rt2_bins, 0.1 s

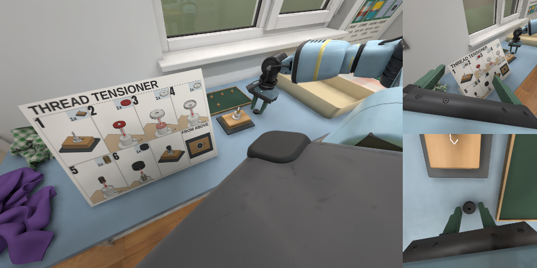R 402 -595 781, -1 0 -100, 100 -9 -1, 39. L 422 147 1109, 58 -76 -28, -79 -47 -38, 110. Base. Head -42 50. Camera 203 -52 1201, 48 -43 -76, -67 -74 0

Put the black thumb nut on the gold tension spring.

0 128 128 127 127 128 141 165 128 128 128 128 128 128 0 128 128 128 128 128
